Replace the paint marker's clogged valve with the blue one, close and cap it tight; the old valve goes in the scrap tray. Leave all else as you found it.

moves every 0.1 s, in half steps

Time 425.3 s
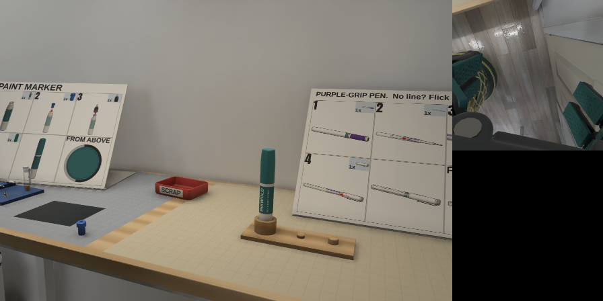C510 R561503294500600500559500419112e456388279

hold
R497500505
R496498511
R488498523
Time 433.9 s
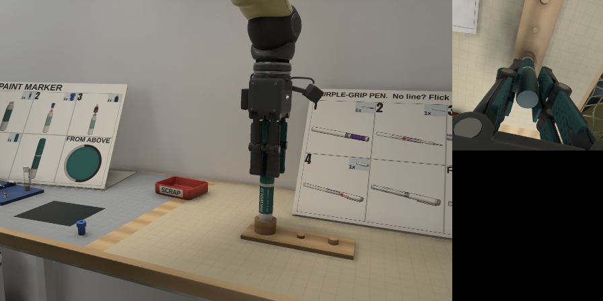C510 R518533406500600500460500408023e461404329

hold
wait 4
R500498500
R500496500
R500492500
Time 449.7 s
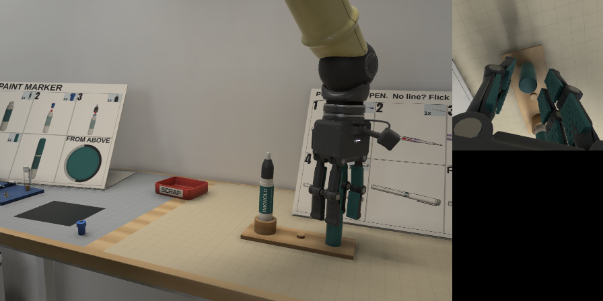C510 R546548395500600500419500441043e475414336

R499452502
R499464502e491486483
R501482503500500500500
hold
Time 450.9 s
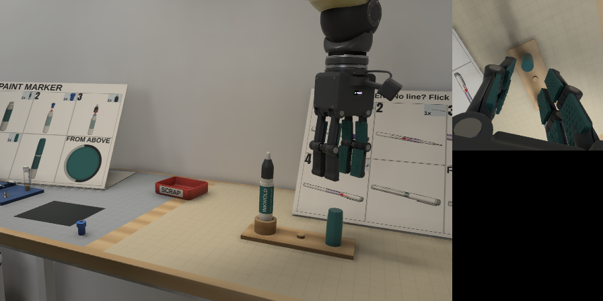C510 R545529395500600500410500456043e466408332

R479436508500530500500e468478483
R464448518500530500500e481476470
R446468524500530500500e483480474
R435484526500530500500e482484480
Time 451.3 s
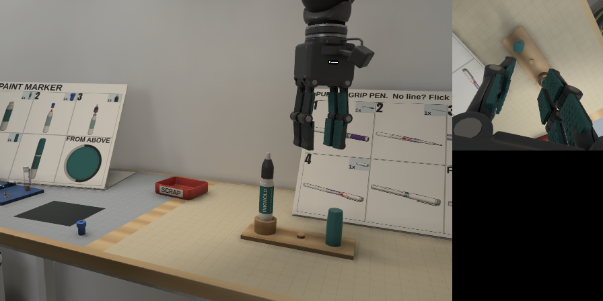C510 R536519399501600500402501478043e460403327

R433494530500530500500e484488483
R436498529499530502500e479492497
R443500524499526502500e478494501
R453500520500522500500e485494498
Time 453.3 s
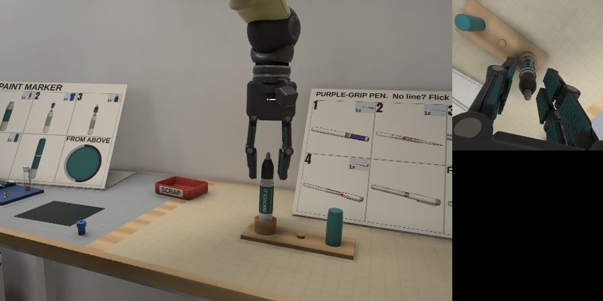C510 R518535407500600500400500506039e456405333

hold
hold
R500500500500500500461
hold
hold
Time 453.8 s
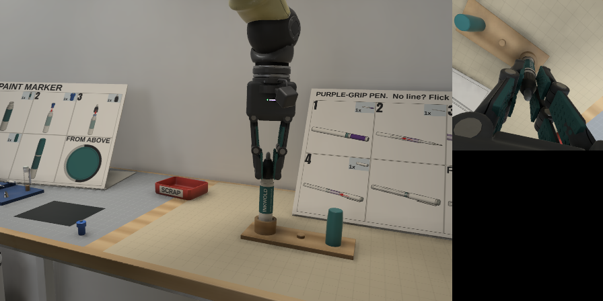C510 R518535407500600500400500506018e456405333

hold
hold
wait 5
R500500496503500499500
R500500493506500501500
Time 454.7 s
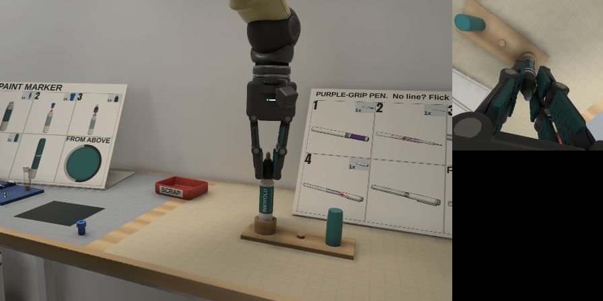C510 R518535406500600501400500506018e456405332

R501500491509500501500
R501502491511500502500
R501502491511500502500
R501502491509500501500
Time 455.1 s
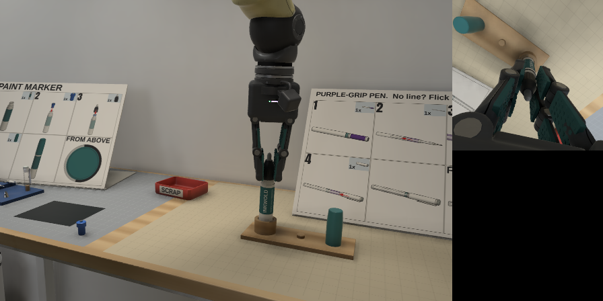C510 R519534404499600508400499506018e460403326

R500502493506500501500
R500502496506500501500
hold
R499502497
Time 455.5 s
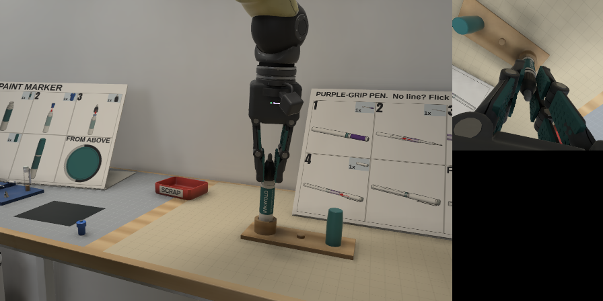C510 R519535404499599512400498506018e462402323

hold
hold
R499502497500492500500
R499504497499480497500
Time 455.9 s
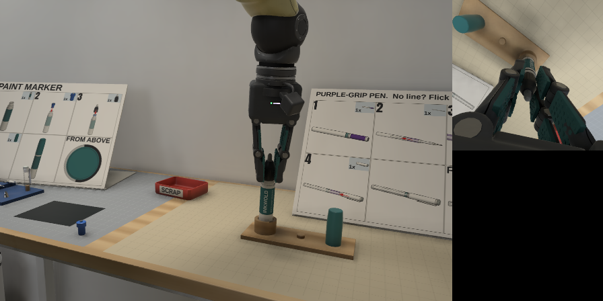C510 R519535404499599512400499502018e462401322

R499504497500466496500
R499504497500456496500e539502474
R501504498500450496500
R501504498500444493500
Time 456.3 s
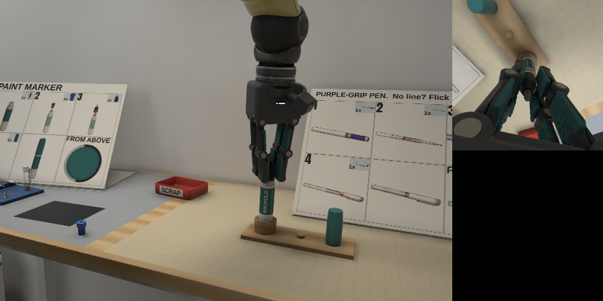C510 R519534404499599512405503469018e468402318

R499504497500442493500
R499504497501448494500e545508471
R501504498499468497500
R501504498500488500500
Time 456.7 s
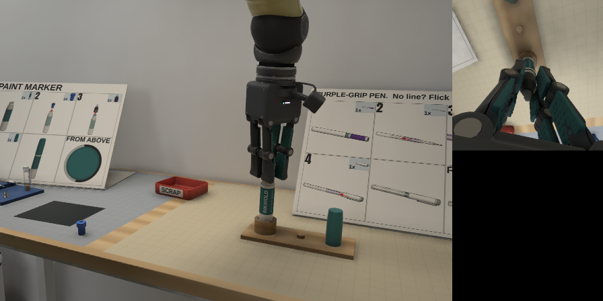C510 R518534404499599512419506442018e476403313

hold
hold
R499504497499484497500
R499504497500466496500
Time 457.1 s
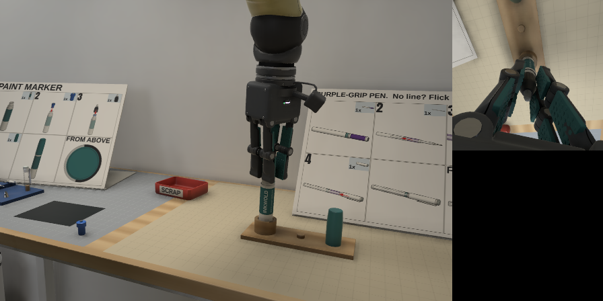C510 R518534404499599512425507435018e477403312

R499504497501448494500
R501504498501430491500e553516467
R501504498501418491500
R501502498501412491500
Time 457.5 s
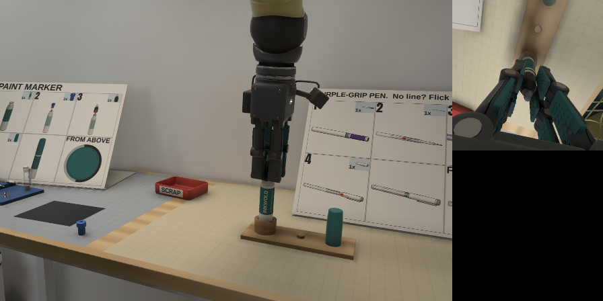C510 R518534403498599512470511405018e487406305

R501502498502410489500e564528459
R499502497502408489500
R499502497502408489500e566534460
R501502498502410489500
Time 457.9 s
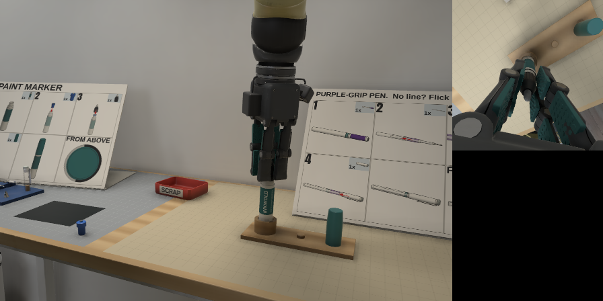C510 R518534403499599512538511408018e500412297

R501502498502414489500e560538466
R499502497502422492500
R499502497501440494500
R499502497500458496500
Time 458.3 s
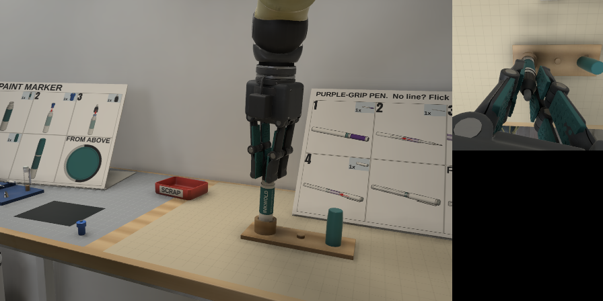C510 R518534403499599512579508439018e511419291

R499502497501476498500
hold
hold
hold
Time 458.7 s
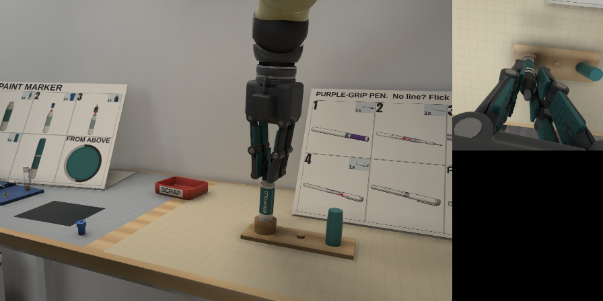C510 R518534403499599512583508445018e512420290

R498502499499484497500
R498502499500466496500e522520490
R499502497501448494500
R499502497501430494500
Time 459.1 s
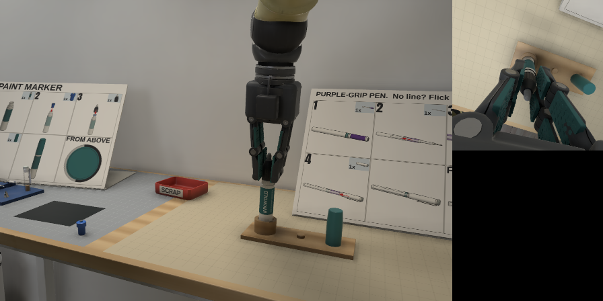C510 R518534403499599512594505466018e516423289

R501502498501418491500e545544480
R500502500502412489500
R500502500502410489500e544548482
R501502498502410489500
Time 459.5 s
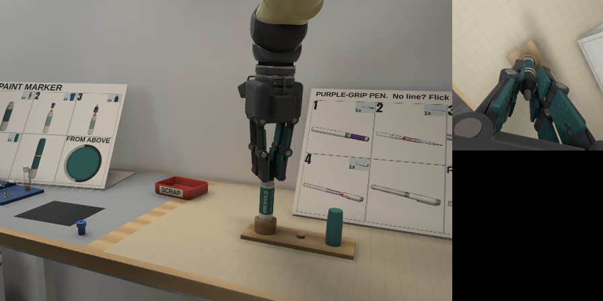C510 R518534403499599512592496538018e525433285

R501502498501414491500
R501504498501422491500e531540488
R501502498501438491500
R501502498500458496500
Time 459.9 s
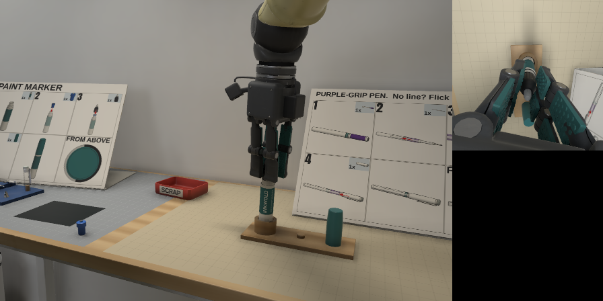C510 R518534403499599512561491579018e531440282

R499502497501478498500
R498502499501492498500
hold
hold
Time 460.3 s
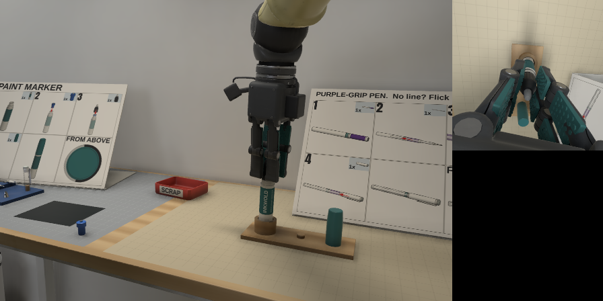C510 R518534403499599512556491583018e531441282

R501502498501484498500
R501500498500466496500e513520494
R499500497500448493500
R499500497501430491500
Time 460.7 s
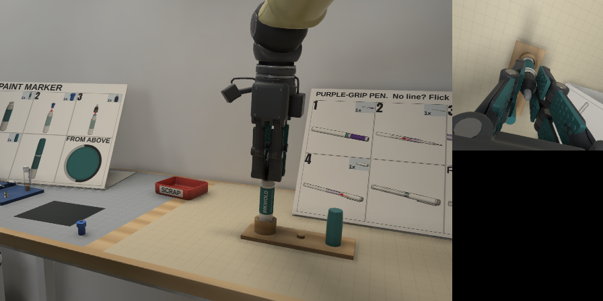C510 R518534403499599512527489596018e533444281

R501500498502418489500e524536491
R501500498502412489500
R501500498502410489500
R501498498502408489500e521536492
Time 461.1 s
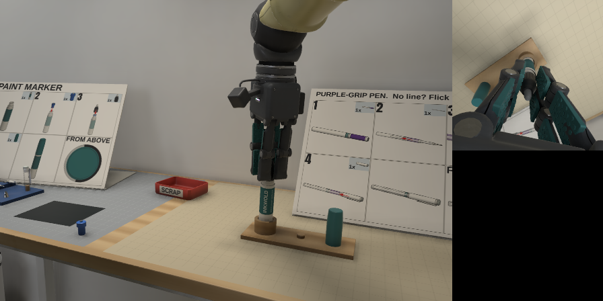C510 R518534403499599512462489592018e538451280

R501498498502408489500
R501496498502410489500e517534491
R499496497502416489500
R501496498501422491500
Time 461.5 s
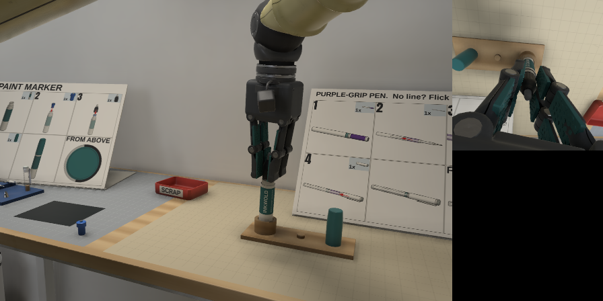C510 R519534403499599512417493555018e541458280

R500496500501438494500e511522497
R500496500501458494500
R500496500502478497500
hold
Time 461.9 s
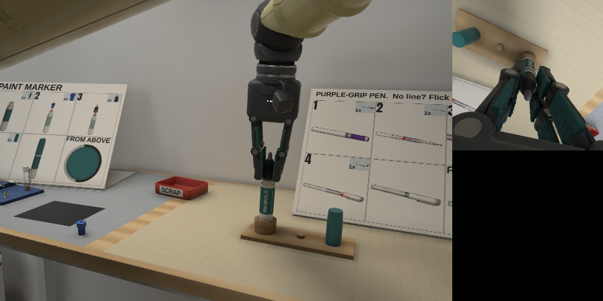C510 R519534403499599512403496524018e543461280

hold
R499498502498500499500
R500498504496500500500
R499498509491500499500
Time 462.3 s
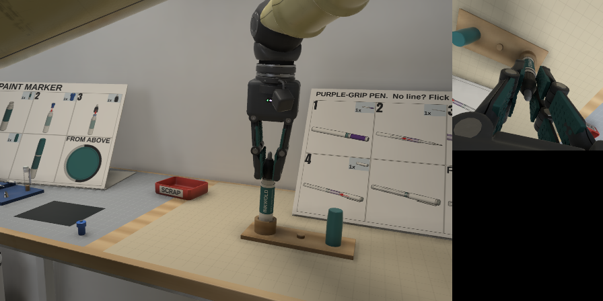C510 R519534404499599510403497523018e542461281

R498500511489500498500
R498502511489500498500
R499500509491500499500
R498500508494500499500
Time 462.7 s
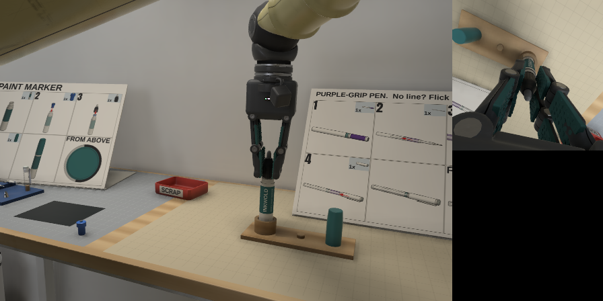C510 R519534406500600502403499524018e541459287

R497502505494500499522
hold
hold
hold
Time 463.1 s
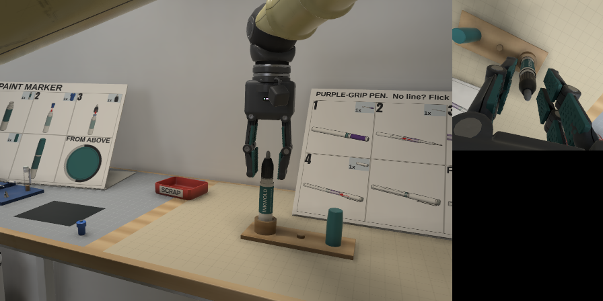C510 R518534407500600500403500524040e540459290

hold
hold
R500500500500522500500e500498500
R500500500500546500500
R497498501500570500500
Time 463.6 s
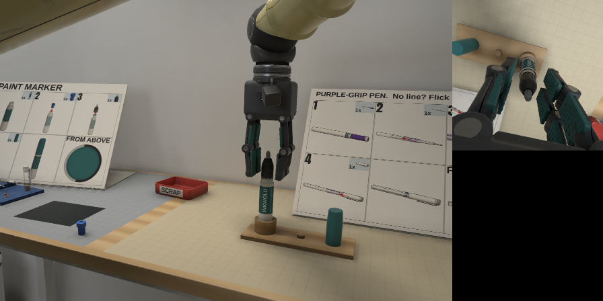C510 R518535407500600500411500546040e540458290

R497498501500590500500e483468501
R497498501500598500500
R500498500500598500500e479466504
R500498500501598498500
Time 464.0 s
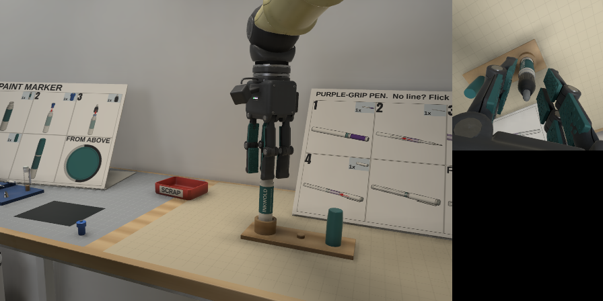C510 R518534407500600500466500594040e535450291

R500500500501600498500e476462504
R500498500500600500500
R501500498500598500500e474460508
R500498500500598500500
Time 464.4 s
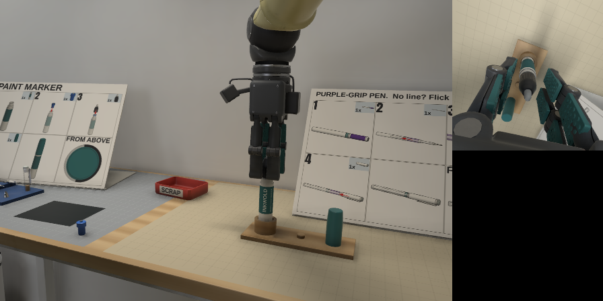C510 R518534406500600500532500595040e530441292

R500500500500600500500e465458512
R500498500500600500500
R498498499500598500500e461456514
R500498500500598500500
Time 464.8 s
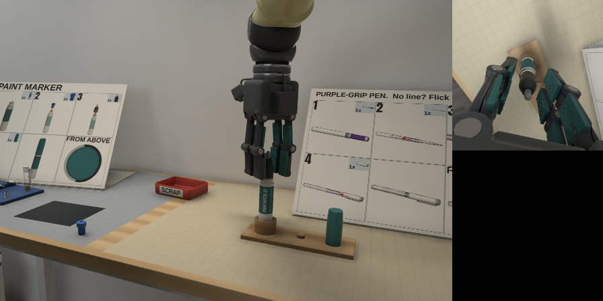C510 R518534406500600500588500547040e521431295

R500500500500600500500e455456520
R498498499500600500500
R498498499500598500500
R499498502500598500500e444458527
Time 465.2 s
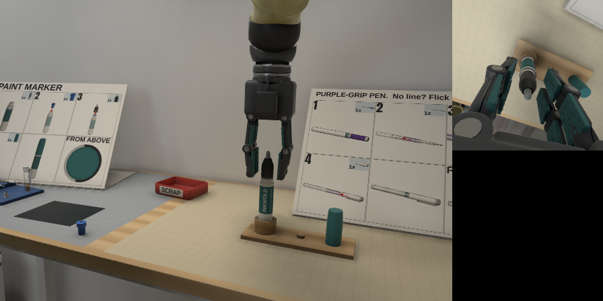C510 R518534406500600500593500464040e510421300

R499500502500600500500
R500500500500600500500e438462533
R499498502498598499500
R499498502500598500500e433466537
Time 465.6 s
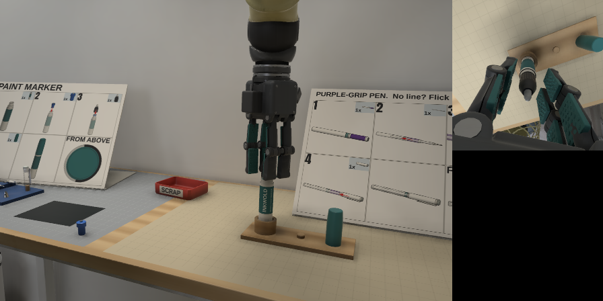C510 R518534407500600500542500409040e496413307

R500500500500598500500
R501500498500598500500e430474539
R498500499500598500500
R498498499498598499500e426480544
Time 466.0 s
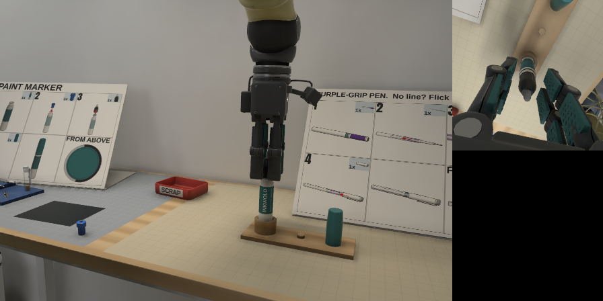C510 R518534406500600500468500405040e481407316

R500498500498600499500
R499500502500600500500
R499500502501598498500e427496547
R500500500501598498500
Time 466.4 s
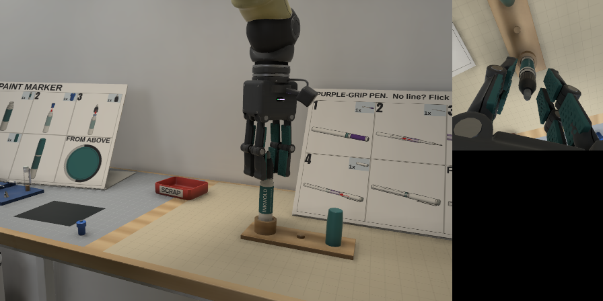C510 R518534407500600500416500446040e465404327

R503498499500594500500e433504546
R500498500500576500500e466504526
R500500500500556500500e487502511
R501500498500530500500
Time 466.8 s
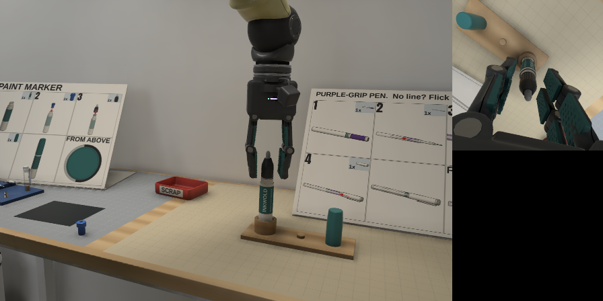C510 R518534407500600500400500503040e455405333

hold
hold
hold
R500500500500500500460
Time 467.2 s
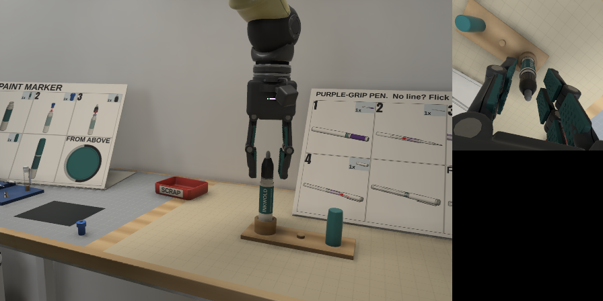C510 R518534407500600500400500507039e455405333

hold
hold
hold
hold
R499500497503500499500
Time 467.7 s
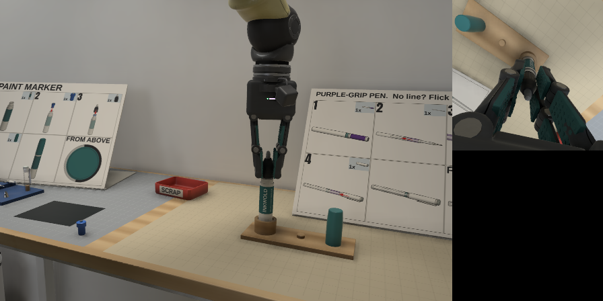C510 R518534407500600500400500507018e455405333

R500500493506500501500
R501500491509500501500
R502498489511500502500
R501500491511500502500
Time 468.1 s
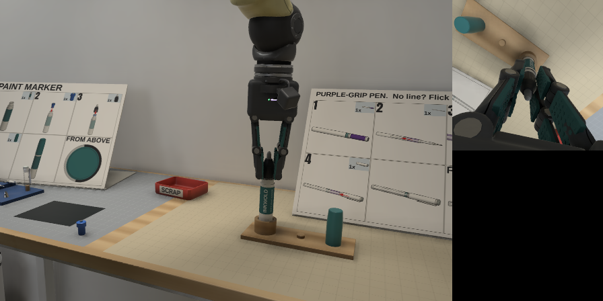C510 R519534405499600506400499507018e457403329

R501500491509500501500
R500500493506500501500
R499500495504500500500
R499498495
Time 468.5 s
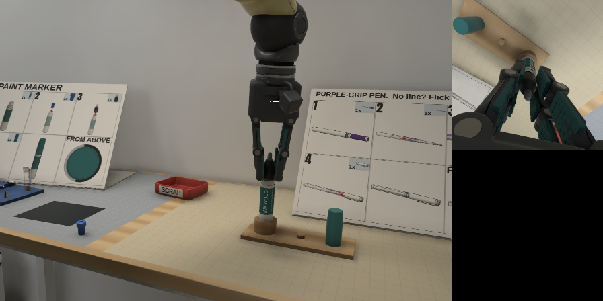C510 R519534404499599512400498507018e459401324

hold
hold
R499498497501478498500
R500498496500452496500e543498468
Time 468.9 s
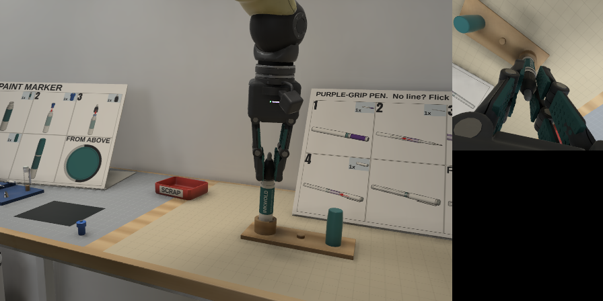C510 R518534404499599512400499504018e460401323

R500498496500428493500
R500498496501408491500
R500498496500398488500e577510446
R499498497500398488500
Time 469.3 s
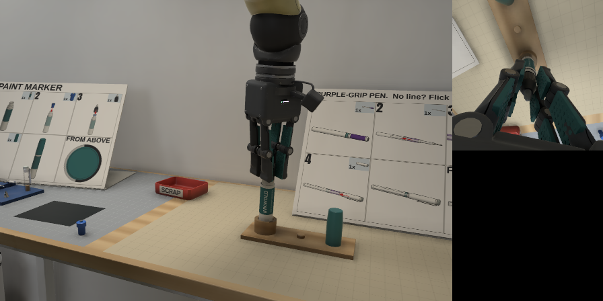C510 R518534403499599512421507440018e474402313

R500498496500398488500
R502498497500396488500e578524449
R502498497502396489500
R502498497502398489500
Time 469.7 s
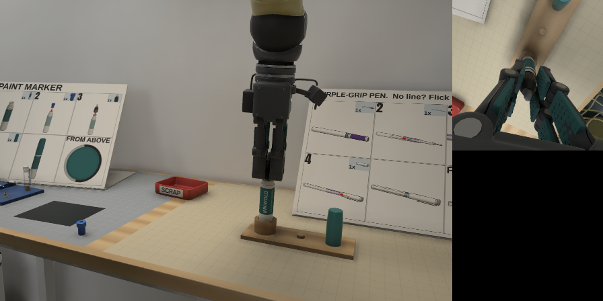C510 R518534403498599512487512402018e491407302

R499498497501398487500e572536455
R499498497501398487500
R501498498503398488500
R501498498502396489500e569546460
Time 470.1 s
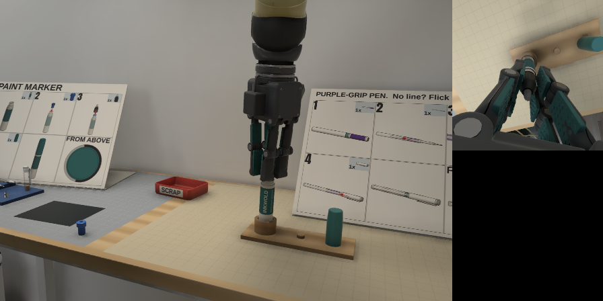C510 R518534403499599512560510421018e505415294

R501498498502396489500
R501500498502402489500e561550464
R500500496502420489500
R500500496501442494500
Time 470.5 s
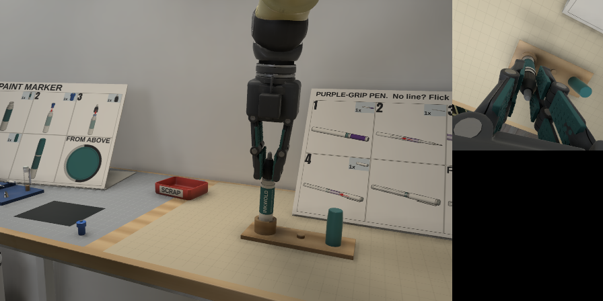C510 R518534403499599512598503480018e517425288

R499500497499468497500
hold
R499500497500498500500
hold
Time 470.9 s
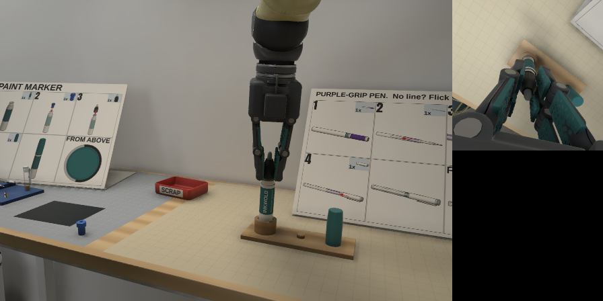C510 R518534403499599512600502494018e519426287

R501500498500498500500
R501500498499482497500
R501498498500460496500e524524487
R502498497500434493500
